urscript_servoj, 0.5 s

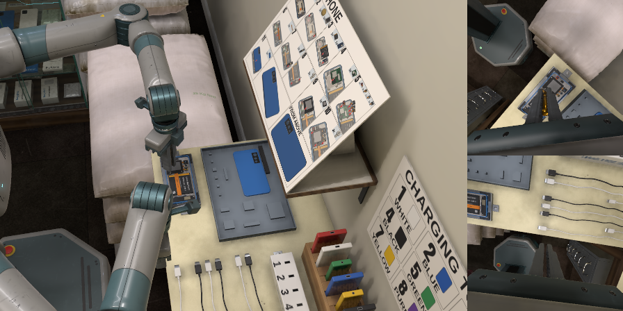R joints 92 58 -84 128 -85 96 -110, 472 -286 112, 0 0 -100, 0 -100 0, 8. L joints 86 21 -85 109 87 -94 -135, 535 32 61, 0 0 -100, 66 75 0, 10. Torso joints 631. Base. Camera 474 -846 1219, 17 59 -79, 98 -21 5
servoj([1.5979, 1.0204, -1.4580, 2.2332, -1.4796, 1.6671, -1.9223]) # right
rq_move(240) # right
servoj([1.4949, 0.3749, -1.4864, 1.8988, 1.5138, -1.6475, -2.3495]) # left
rq_move(234) # left
set_torso([0.631])
set_base([0.000, 0.000, 0.0000])

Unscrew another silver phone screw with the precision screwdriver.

servoj([1.5980, 1.0200, -1.4580, 2.2319, -1.4794, 1.6674, -1.9231]) # right
rq_move(238) # right
servoj([1.4893, 0.3746, -1.4874, 1.8946, 1.5094, -1.6468, -2.5956]) # left
rq_move(255) # left
set_base([0.000, 0.000, 0.0001])
